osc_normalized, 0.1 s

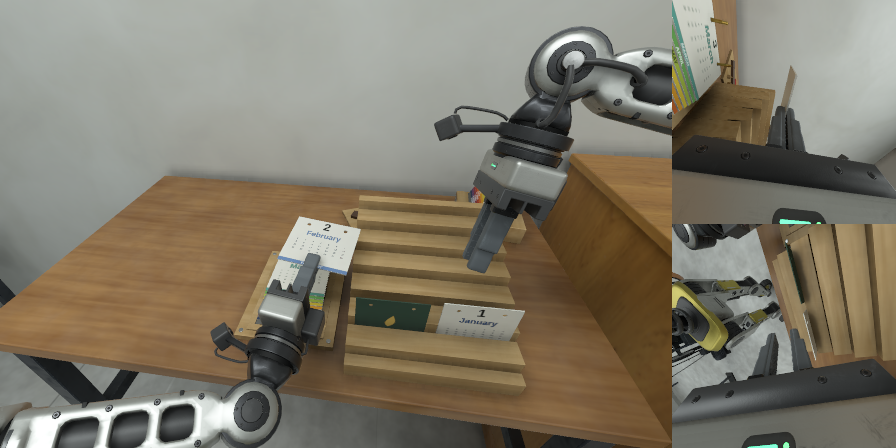R 320 -288 220, -15 31 -94, 80 -52 -30, 18. L 452 -116 146, 79 -59 15, -15 6 99, 1. Base. Head -21 37. Camera 122 -30 475, 75 -28 -60, -35 -94 0

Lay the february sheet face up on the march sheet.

[-0.038, -0.054, -0.105, -0.119, -0.064, 0.050, 0.67, 0.103, 0.030, -0.096, 0.049, 0.118, 0.053, 0.99, 0.000, 0.000, 0.000, 0.000, 0.000]
